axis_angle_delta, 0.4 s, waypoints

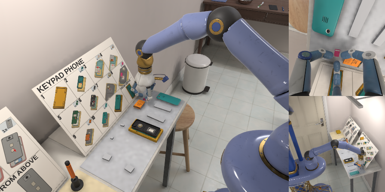R 622 -142 819, 0 -1 -100, 19 98 -1, 22, tips 0 -19 133, 16 10 132, -16 9 132. Base. Camera 264 512 1467, 37 -66 -65, -88 -48 -1

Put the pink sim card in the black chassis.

position: 0.3 0.2 -0.9; rotation: 0.06 -0.04 1.00 4.6; gripper: 2.2; thumb: 0.0 0.0 0.0; index: 0.0 0.0 0.0; middle: 0.0 0.0 -0.1
base: 0.0 0.0 0.0
